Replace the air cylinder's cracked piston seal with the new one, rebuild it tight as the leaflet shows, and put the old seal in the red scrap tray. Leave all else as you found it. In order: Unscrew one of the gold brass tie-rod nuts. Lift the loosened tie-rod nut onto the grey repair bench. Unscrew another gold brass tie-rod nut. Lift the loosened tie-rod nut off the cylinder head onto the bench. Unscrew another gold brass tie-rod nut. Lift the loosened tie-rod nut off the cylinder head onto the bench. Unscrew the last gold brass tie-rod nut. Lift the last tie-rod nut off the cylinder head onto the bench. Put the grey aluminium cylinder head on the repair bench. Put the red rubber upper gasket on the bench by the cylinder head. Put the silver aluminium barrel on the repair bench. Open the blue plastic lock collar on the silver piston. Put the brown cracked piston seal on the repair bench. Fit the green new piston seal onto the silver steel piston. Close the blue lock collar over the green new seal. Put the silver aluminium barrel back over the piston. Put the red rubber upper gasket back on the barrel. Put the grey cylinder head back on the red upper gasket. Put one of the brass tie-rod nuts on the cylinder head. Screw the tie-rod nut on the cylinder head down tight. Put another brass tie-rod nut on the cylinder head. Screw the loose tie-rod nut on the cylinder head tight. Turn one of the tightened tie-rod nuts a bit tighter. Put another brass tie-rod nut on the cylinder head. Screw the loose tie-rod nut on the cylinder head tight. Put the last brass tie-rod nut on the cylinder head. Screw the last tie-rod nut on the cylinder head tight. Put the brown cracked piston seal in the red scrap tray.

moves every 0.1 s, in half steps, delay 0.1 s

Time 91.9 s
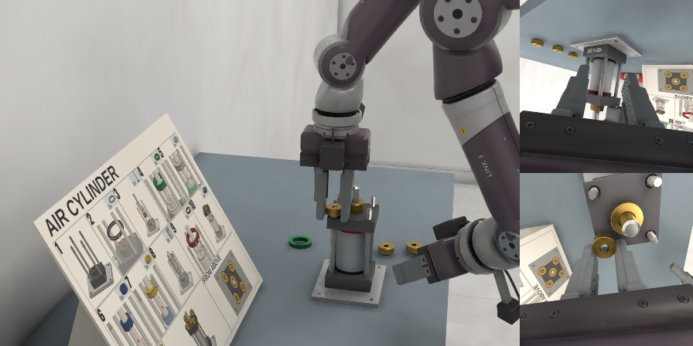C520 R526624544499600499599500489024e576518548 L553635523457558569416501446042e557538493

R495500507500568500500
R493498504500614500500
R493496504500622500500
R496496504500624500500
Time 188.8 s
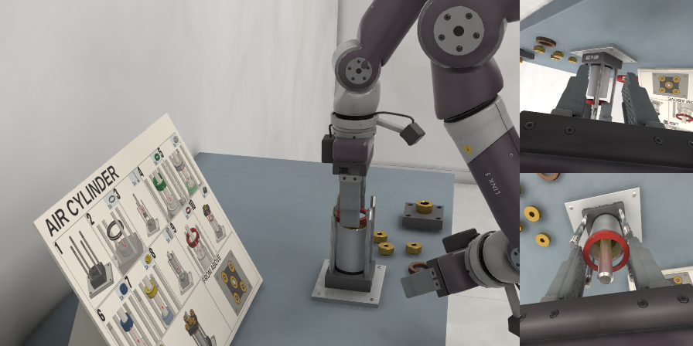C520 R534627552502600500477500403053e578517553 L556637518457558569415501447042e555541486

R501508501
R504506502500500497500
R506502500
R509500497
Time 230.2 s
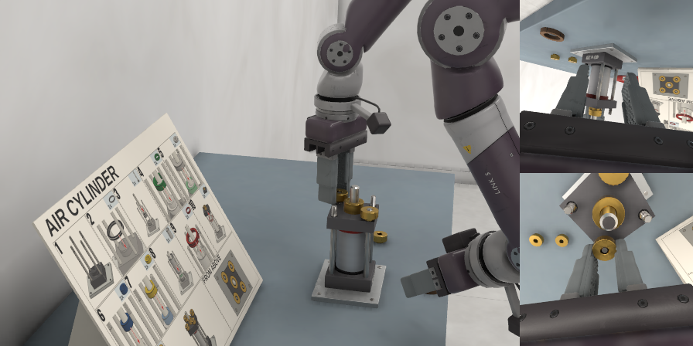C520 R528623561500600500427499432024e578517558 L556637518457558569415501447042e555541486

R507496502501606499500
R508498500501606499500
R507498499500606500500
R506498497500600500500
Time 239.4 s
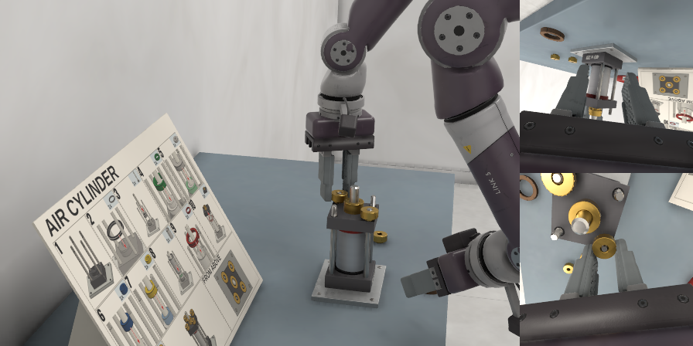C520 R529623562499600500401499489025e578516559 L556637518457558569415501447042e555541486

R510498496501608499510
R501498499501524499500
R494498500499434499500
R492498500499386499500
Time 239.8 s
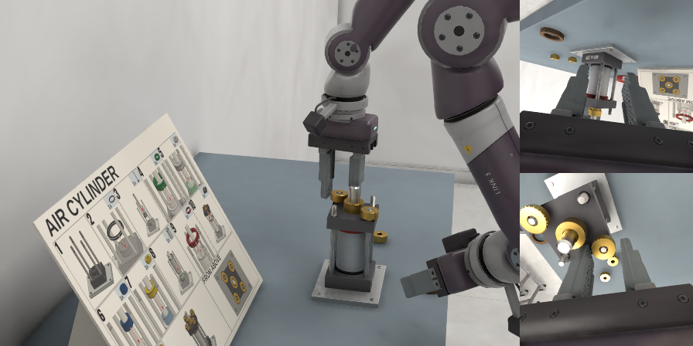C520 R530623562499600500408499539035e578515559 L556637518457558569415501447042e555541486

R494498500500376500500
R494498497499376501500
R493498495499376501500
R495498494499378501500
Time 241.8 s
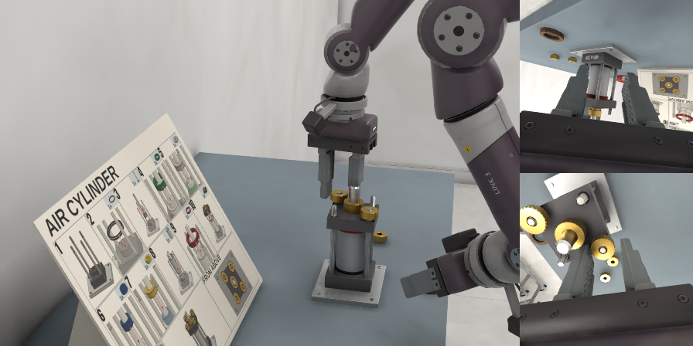C520 R530623562500600500405500532035e578515559 L555637518457558569415501447042e555541486

R494498500500382500500
R493498498500380500500
R493498495499378501500
R493498493499380501500
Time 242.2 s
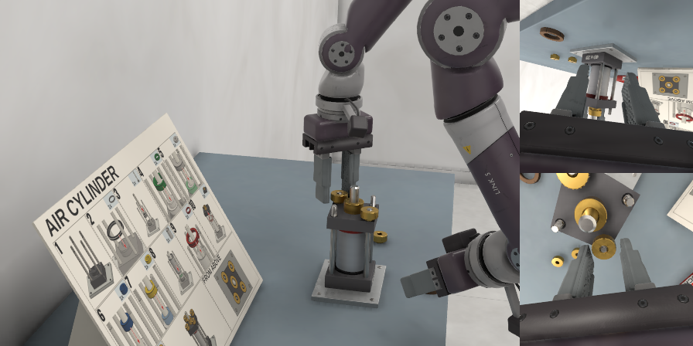C520 R528623562500600500413500450035e578517559 L556637518457558569415501447042e555541486

R496498493500378500500
R499498493500380500500
R500498492500390500500
R502498493500428500500
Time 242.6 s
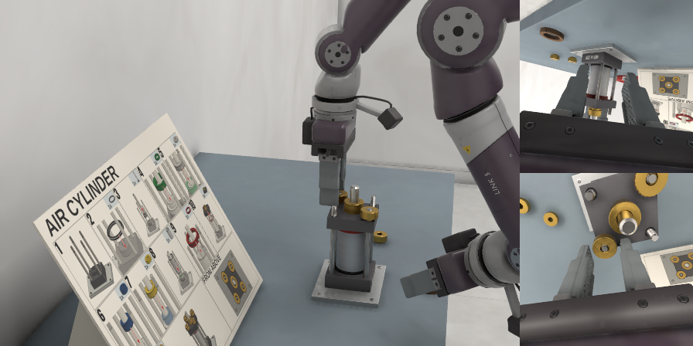C520 R527623560500600500482500402035e577517558 L555637518457558569415501447042e555541486

hold
hold
hold
hold
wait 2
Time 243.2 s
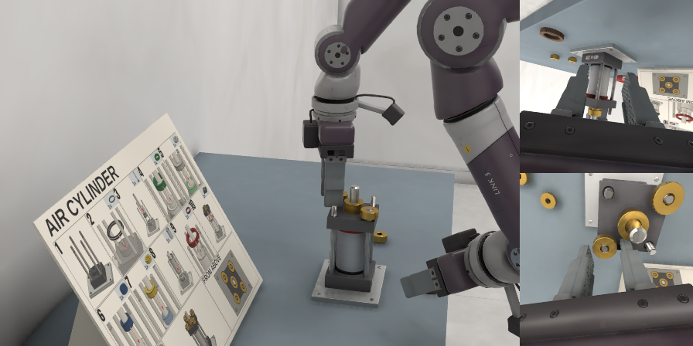C520 R527623559500600500503500400035e577518557 L555637518457558569415501447042e555541486

hold
R504498504500546500465
R507498507500594500500
R508498509500616500500
R510500507500618500500
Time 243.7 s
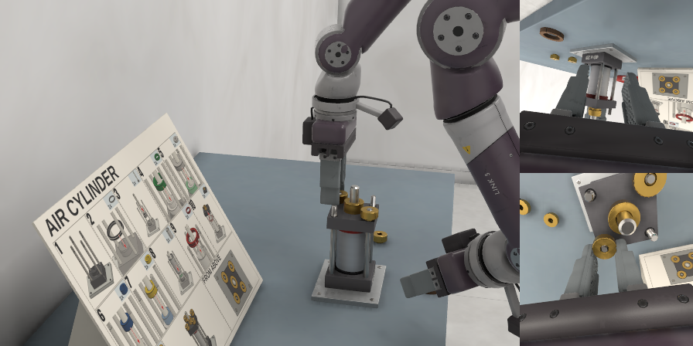C520 R527623560500600500462500408025e577517558 L555637518457558569415501447042e555541486

R511500506500622500500
R513500505501622499500
R513500502501620499500
R514500501501620499500
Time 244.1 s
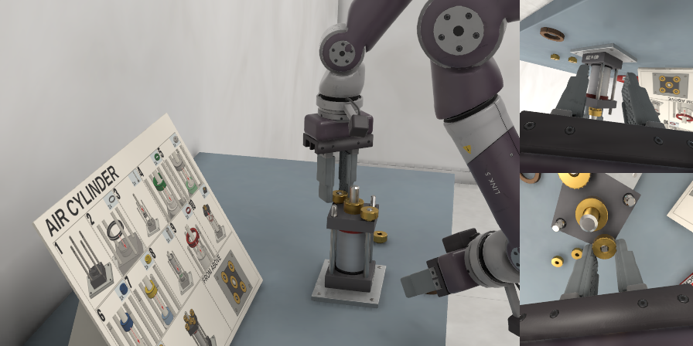C520 R528623562499600500409499459025e578516559 L556637518457558569415501447042e555541486

R511500498501618499500
R510498496500604497510
R503498497499522499500
R497498500500434500500
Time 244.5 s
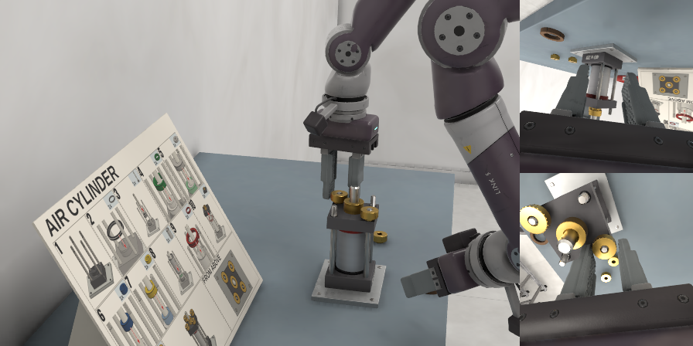C520 R531623562500600500410500543035e579515559 L556637518457558569415501447042e555541486

R493500501500386500500
R492498500500376500500
R493498498500376500500
R493498495499376501500
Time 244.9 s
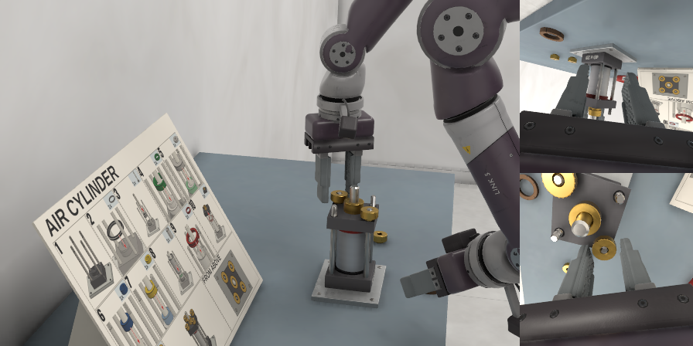C520 R528623562500600500406500466035e578516559 L555637518457558569415501447042e555541486

R496498493499376501500
R497498491499376501500
R499498490500376500500
R500498492500394500465
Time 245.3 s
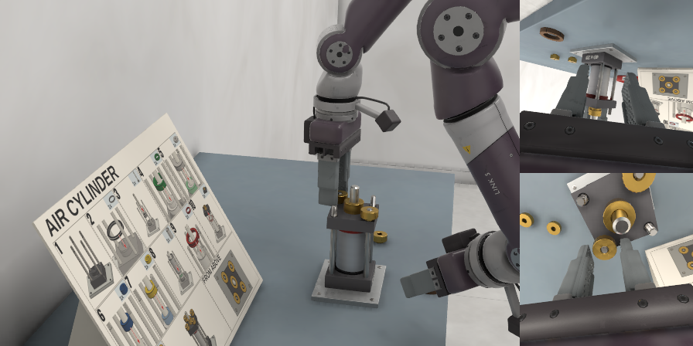C520 R527623560499600500458499409035e577517558 L555637518457558569415501447042e555541486

R501498499500474500500
R503498506500564500500
R504498510500614500500
R507498510501624499500
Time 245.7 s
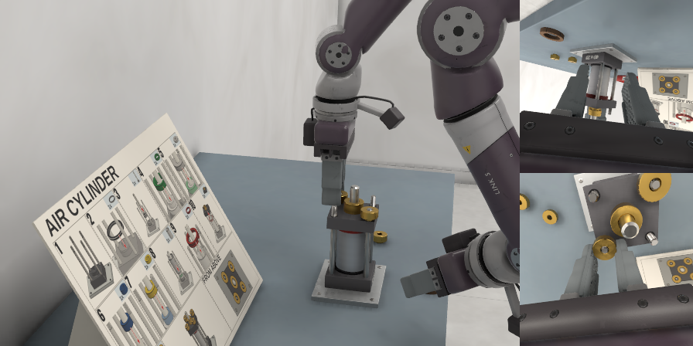C520 R527623560500600500468500405025e577517558 L556637518457558569415501447042e555541486

R508498509501626499500
R510498507501624499500
R513498505501624499500
R513498502501622499500
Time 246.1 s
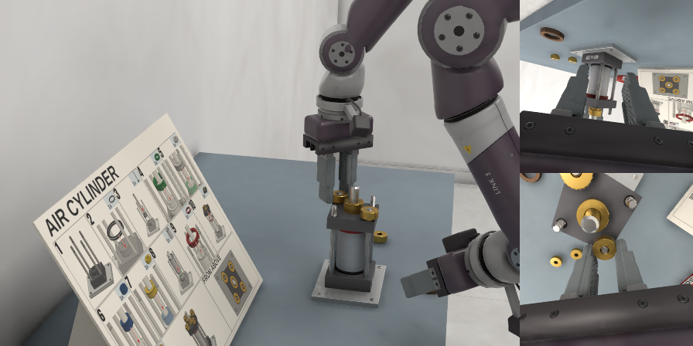C520 R529623562499600499406499467025e578517559 L556637518457558569415501447042e555541486

R513498499501624499500
R511498498501608499510
R504498499501524499500
R497498503501434499500
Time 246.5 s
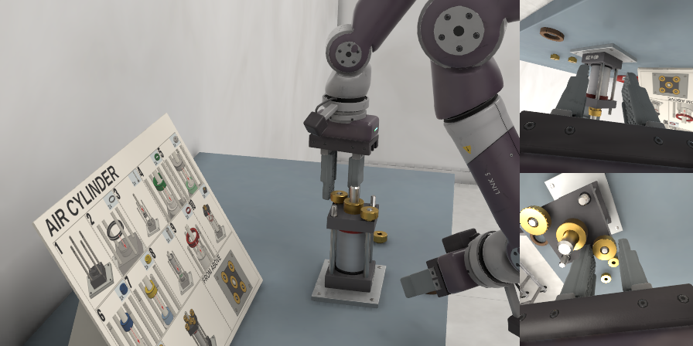C520 R530623562499600500410499543035e579515559 L556637518457558569415501447042e555541486

R493498501500386500500
R492498500499376499500
R494498497499376499500
R493498495499376501500
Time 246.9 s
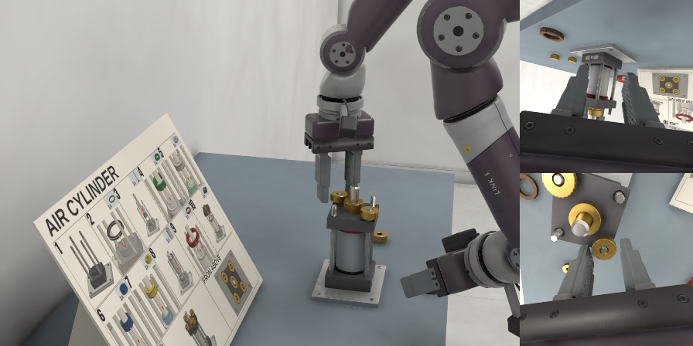C520 R529623562500600500403500477035e578516559 L555637518457558569415501447042e555541486

R495500494499376501500
R497500491499378501500
R499498490500378500500
R500496492500392500465
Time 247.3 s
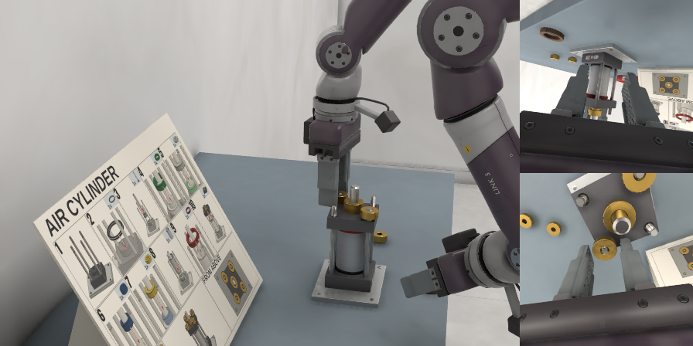C520 R527624560500600499467499405035e577518558 L555637518457558569415501447042e555541486

R501498499500476500500
R503498506500566500500
R505498509500614500500
R507498510500622500500
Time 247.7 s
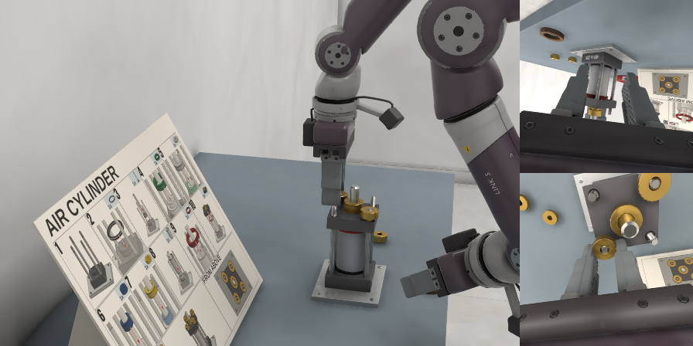C520 R527623560500600500467500406024e577518558 L556637518457558569415501447042e555541486

R510498507501624499500
R511498506501624499500
R513498505501624499500
R513498502501624499500
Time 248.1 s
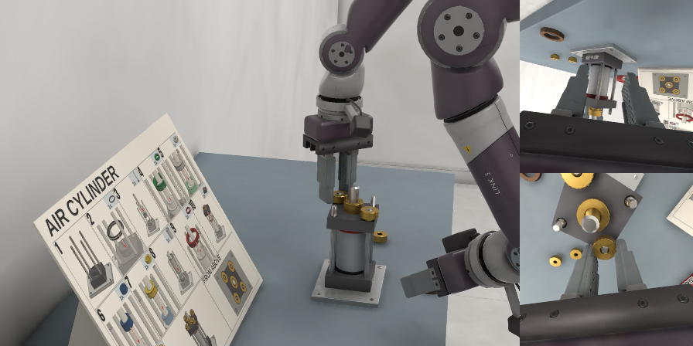C520 R528623562500600499410499456024e578517559 L556637518457558569415501447042e555541486

R513498499501624499500
R511498498501608499510
R504498499501526499500
R496498501501438499500
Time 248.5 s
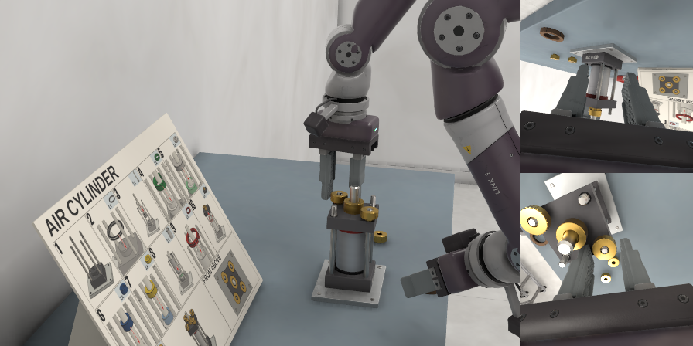C520 R530624562499600500410499543034e579515559 L555637518457558569415501447042e555541486

R493498501500390500500
R493498501499378499500
R494498497499378499500
R493498495499382501500
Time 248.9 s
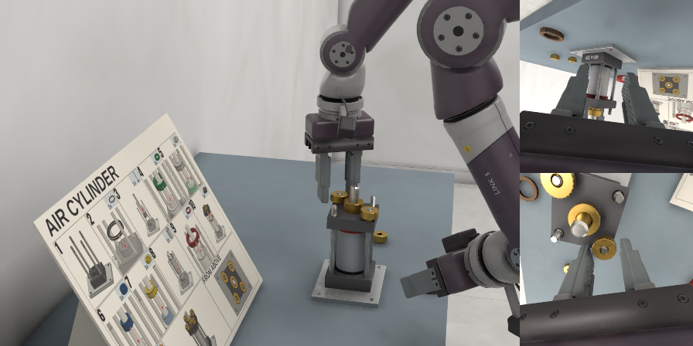C520 R529623562500600500405500468034e578516559 L555637518457558569415501447042e555541486

R495500494499380501500
R496498493499380501500
R499498490499380501500
R500498492499388501500
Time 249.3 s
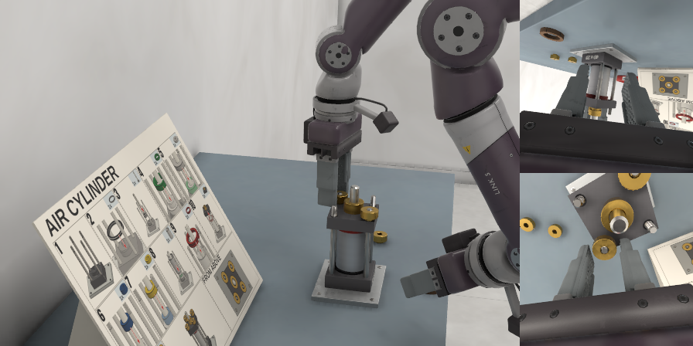C520 R527624560500600499462499407034e577518558 L555637518457558569415501447042e555541486

R502498496500428500500
R501498499500472500500
Re496494498
hold
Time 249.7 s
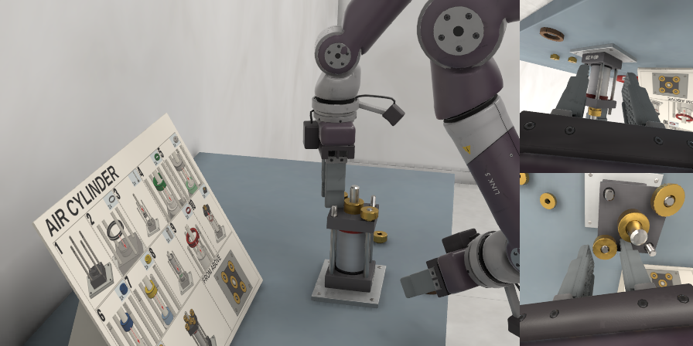C520 R527624559500600499505499400034e577518557 L555637518457558569415501447042e555541486

hold
R504498504503548500466
R505500509503598500500
R507500510501620501500
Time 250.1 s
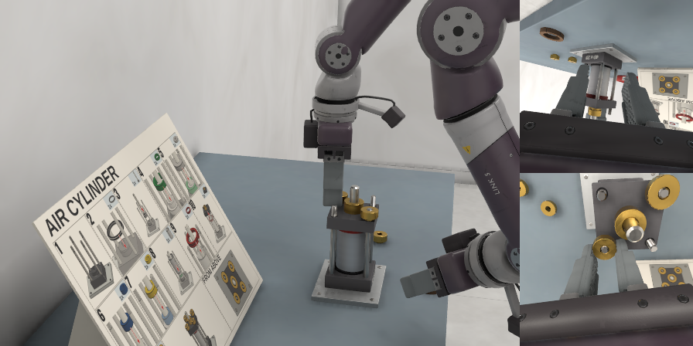C520 R527624560500600500492500400025e577517557 L555637518457558569415501447042e555541486

R508500509500620500500
R510500507501620499500
R511500506501620499500
R511500503501622499500
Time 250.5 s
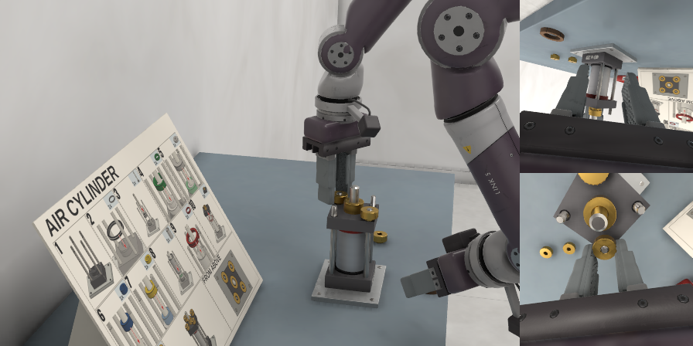C520 R528624561500600500420500441025e577517558 L556637518457558569415501447042e555541486

R513500502501620499500
R513500499501620499500
R511500498501604499510
R503500497501524499500
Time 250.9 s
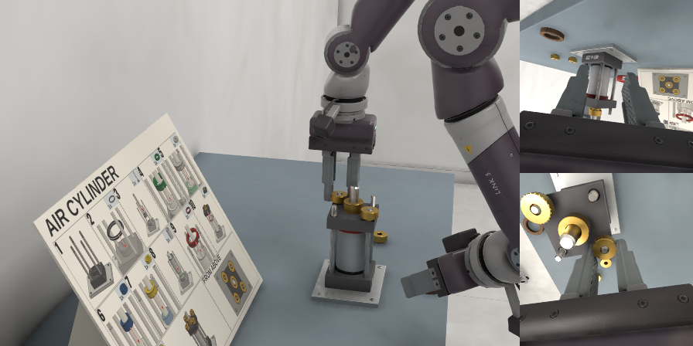C520 R530624562499600500406499533025e578515559 L556637518457558569415501447042e555541486

R497498497501434499500
R493496495500386500500
R496498496500376500500
R497498494500374500500
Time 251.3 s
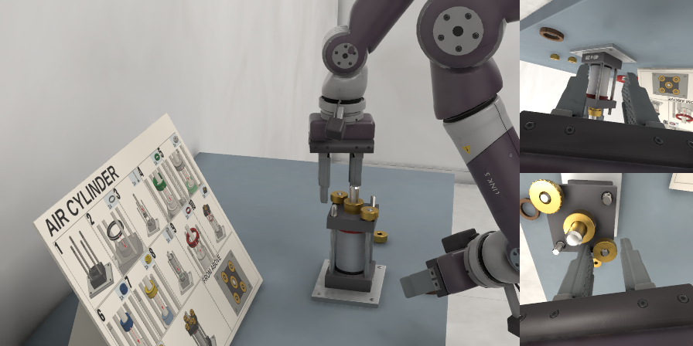C520 R529624561500600500401500489035e578516558 L555637518457558569415501447042e555541486

R500498494500376500500
R502498493499376499500
R504498496499394499465
R504498499500474500500
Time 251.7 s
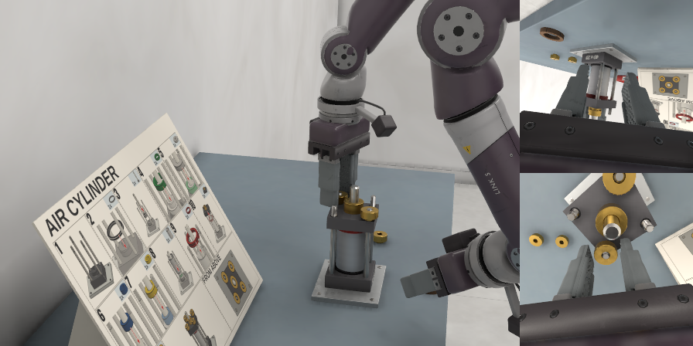C520 R529624560500600501445500416029e577516557 L555637518457558569415501447042e555541486

R504498502500564500500
R506500500500614500500
R506500500500624500500
R506500500501622501500
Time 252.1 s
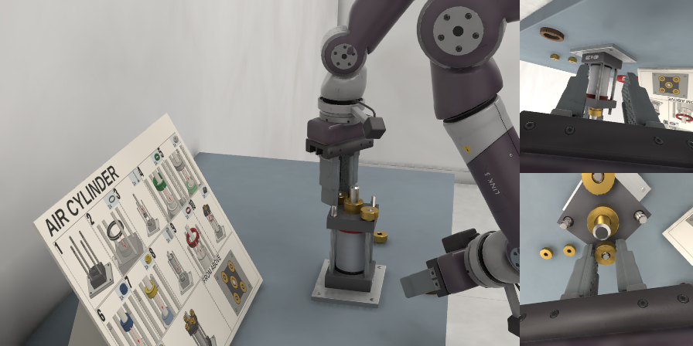C520 R529624560500600500415500448025e578516557 L555637518457558569415501447042e555541486

R504500499500614500500
R504498499500574500500
R503498500
R503498500500508500500
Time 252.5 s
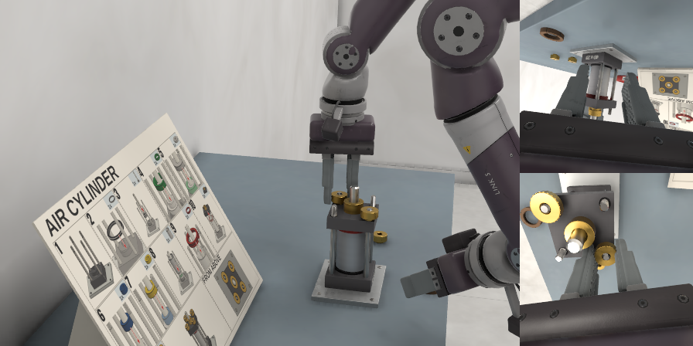C520 R529624560500600500400500508024e578516557 L555637518457558569415501447042e555541486

hold
hold
R503498500500502500510
R503498500500502500506
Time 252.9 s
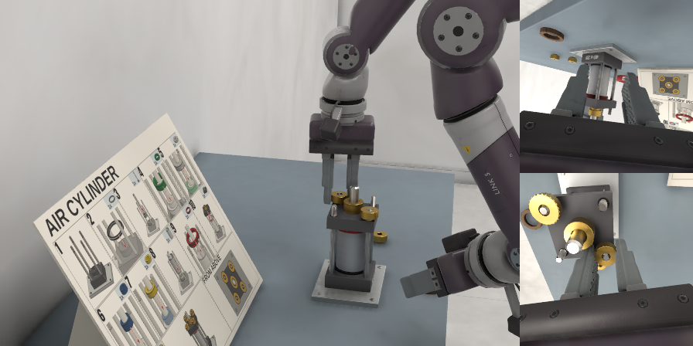C520 R529624560500600500400500509024e578516557 L555637518457558569415501447042e555541486

hold
R501498501
R501492501
R501462501
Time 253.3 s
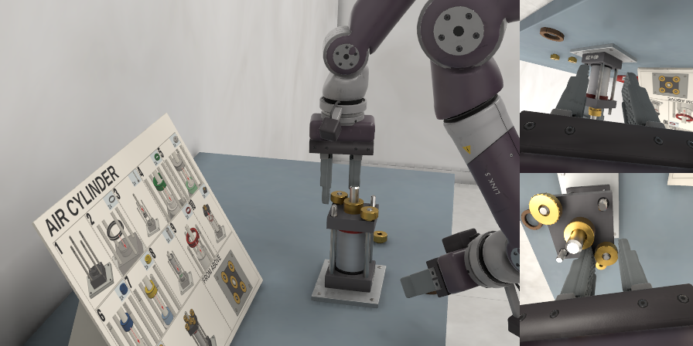C520 R530624560500600500401500510030e578516557 L555637518457558569415501447042e555541486

R503434500500496500500
R504438496500478500500
R509462492500458500504
R513482488501446499500
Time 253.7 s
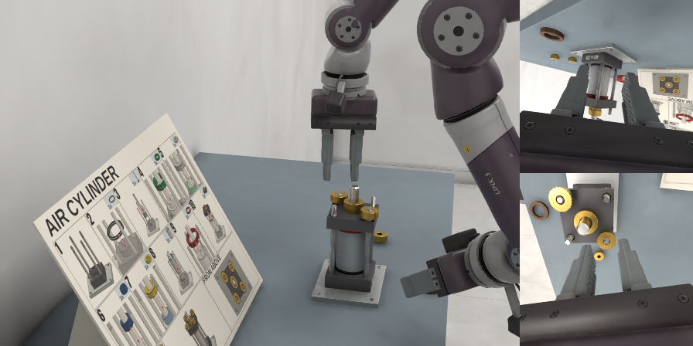C520 R530613559499600500400499500030e581509557 L556637518457558569415501447042e555541486

R515494484500446497500
R516498479499446499500
R516498479500446500500
R519498479500446500500
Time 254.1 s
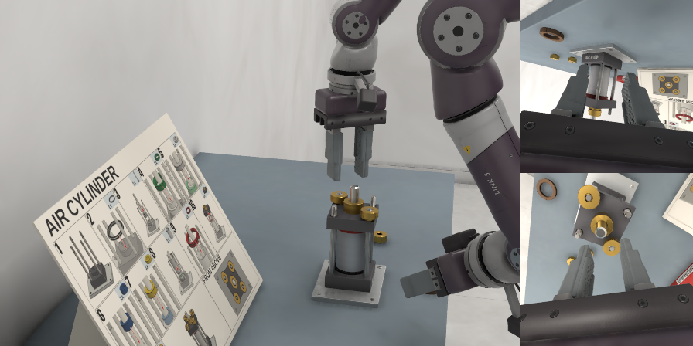C520 R532612556500600500406500466034e582506555 L555637518457558569415501447042e555541486

R519498479500446500500
R518498481499446499500
R518498481499446499500
R516498479500446500500
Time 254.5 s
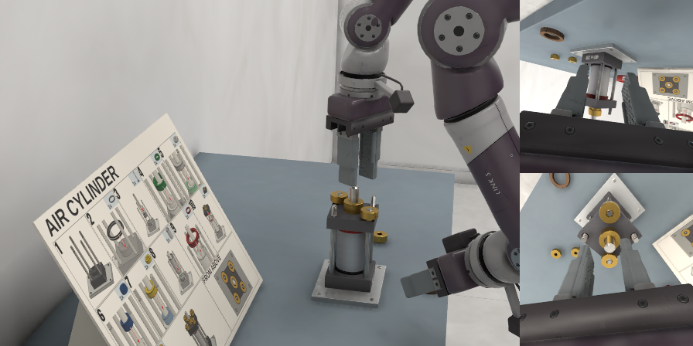C520 R536612552500600500430500429034e583504553 L556637518457558569415501447042e555541486

R516498479500446500500
R519498479500446500500
R519500479500448500500
R519504479500456500500
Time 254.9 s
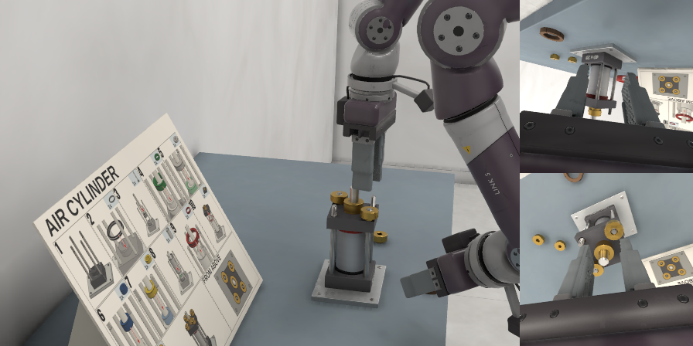C520 R538612548500600501458501409034e585502550 L555637518457558569415501447042e555541486

R516508479499466499500
R513506485499480499500
hold
hold
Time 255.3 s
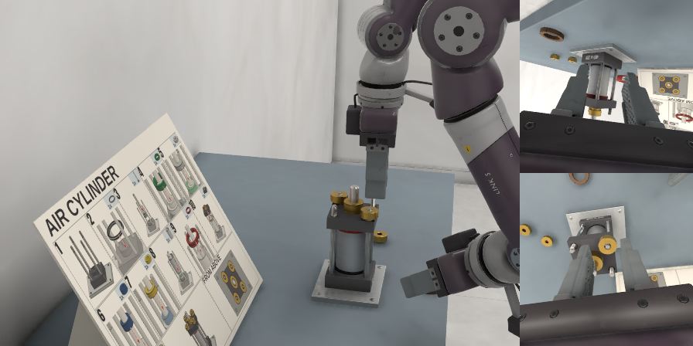C520 R541613543500600501482501402034e585502548 L555637518457558569415501447042e555541486

hold
hold
R501526501499500501500
R501550501
R501552501
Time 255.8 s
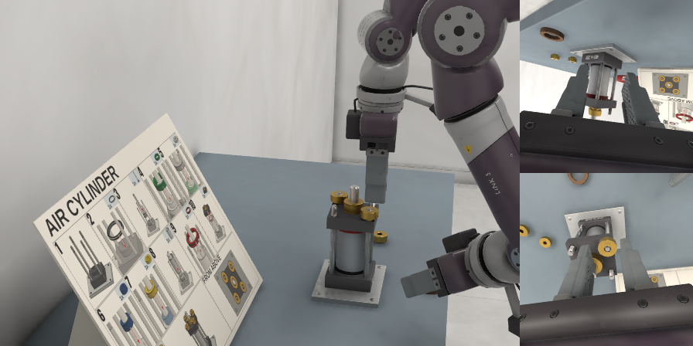C520 R541617543500600500483500401034e585503548 L556637518457558569415501447042e555541486

R499534501
R503518500
R503506500499500501466
hold
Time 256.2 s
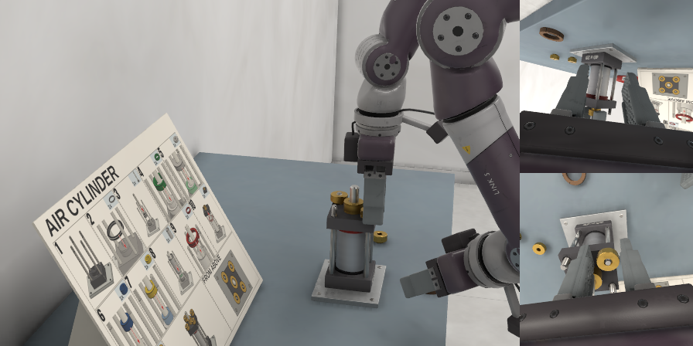C520 R541623544500600500483500401034e582510548 L555637518457558569415501447042e555541486

hold
hold
R501498501500508500500
R501498499500548500500
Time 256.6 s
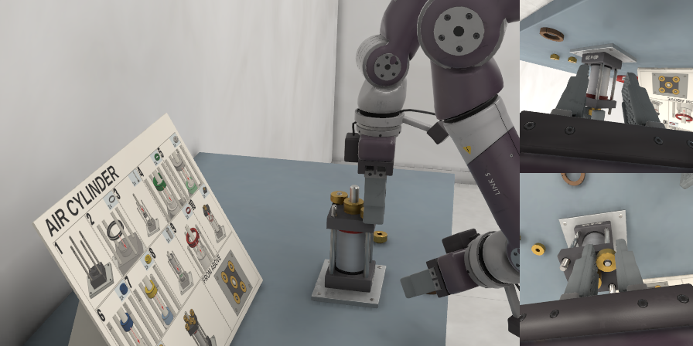C520 R541624543500600499482499402025e582510548 L555637518457558569415501447042e555541486

R499498496500594500500
R497498494501620499500
R496498496501624499500
R494498497500624500500
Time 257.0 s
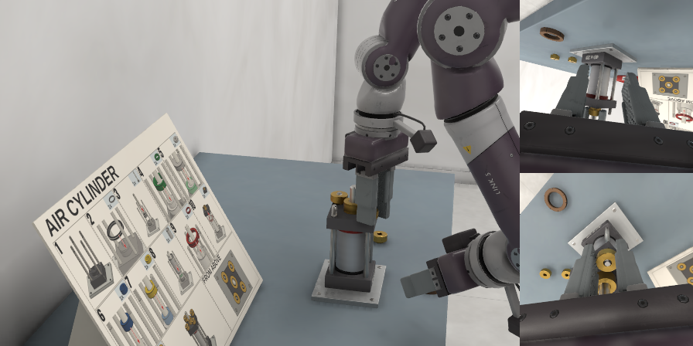C520 R540624542500600499425500433025e582510547 L556637518457558569415501447042e555541486

R493498498501624501500
R492498500500626500500
R494498500500610500510
R497498500500532500500
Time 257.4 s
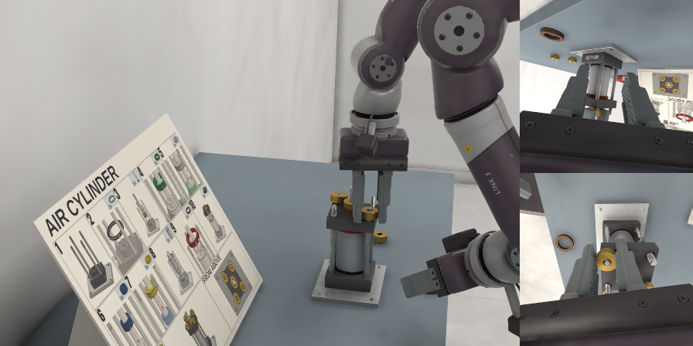C520 R539624542500600500400500504025e581511547 L556637518457558569415501447042e555541486

R504498502501446501500
R508498503500398503500
R510498505499390501500
R508498506500388500500
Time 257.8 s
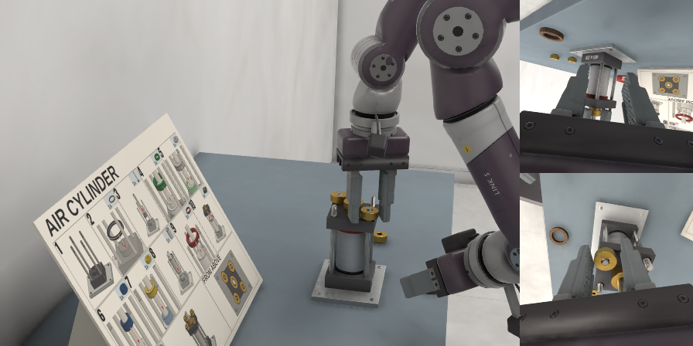C520 R539624542499600500402499478035e581511547 L555637518457558569415501447042e555541486

R504498507500388500500
R501498504500390500500
R501500504500404500465
R501498501500480500500
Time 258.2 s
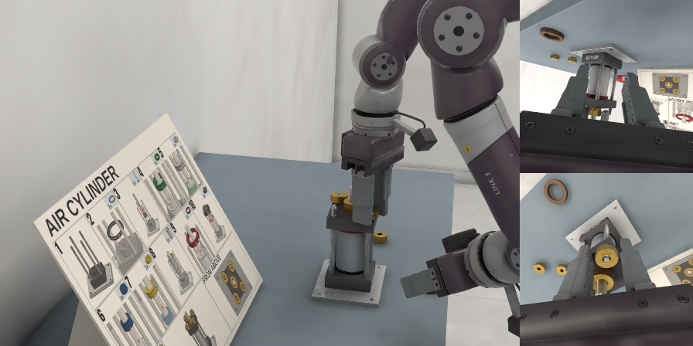C520 R539624543499600500447500415035e581510548 L555637518457558569415501447042e555541486

R500498500500568500500
R500498500500614500500
R500498500500624500500
R501498499500624500500
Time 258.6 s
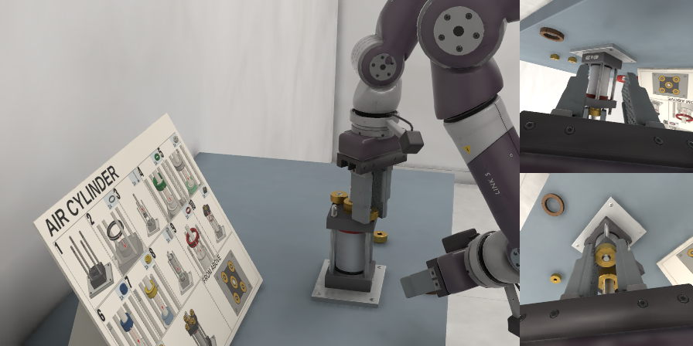C520 R539624544500600500416500446025e581511548 L555637518457558569415501447042e555541486

R500498497500618500500
R499498499500576500500
hold
hold
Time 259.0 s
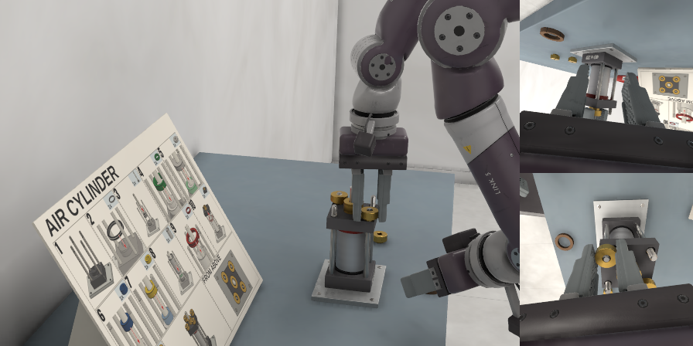C520 R539624543500600500400500509025e581511548 L556637518457558569415501447042e555541486

R500498500
R500498500501502501510
R500498500501502501506
hold
hold
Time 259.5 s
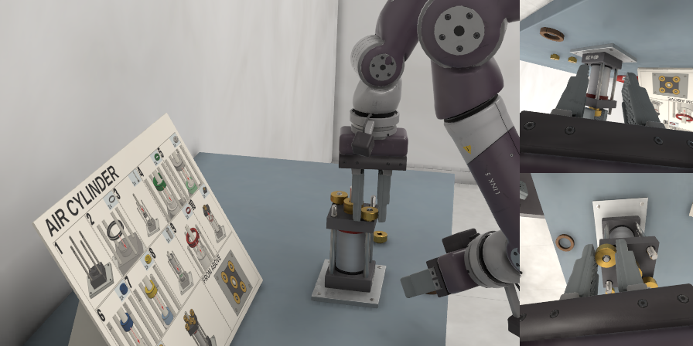C520 R539624543500600500401500510025e581511547 L556637518457558569415501447042e555541486

hold
hold
R503494500
R504464502
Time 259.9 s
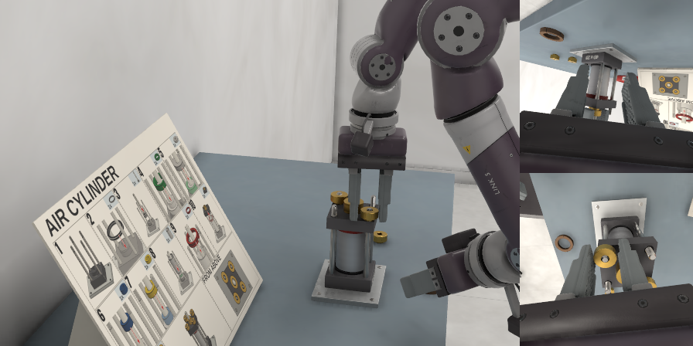C520 R539624543499600500401499510031e581511547 L555637518457558569415501447042e555541486

R504434502500496500500
R504422510500480500500
R503432521499460499504
R504460545499450499500
